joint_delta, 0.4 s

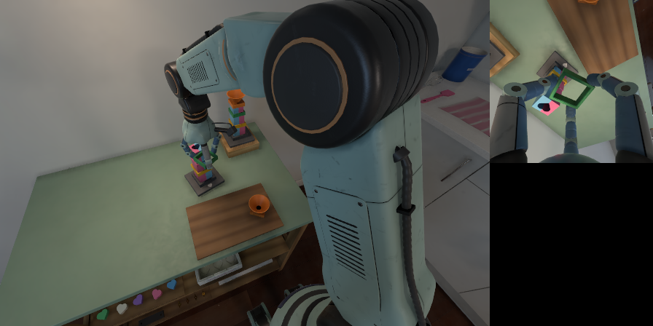R joints -16 18 92 -2 63 -101, 475 134 208, -1 0 -100, -47 88 1, 55, tips 0 -33 146, 33 17 146, -33 18 146. Torso joints 280. Base. Camera 44 180 667, 60 -25 -76, -38 -92 0

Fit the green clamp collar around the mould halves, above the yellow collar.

R502602312501584639485t500503499i491497498m509498498 B500500500
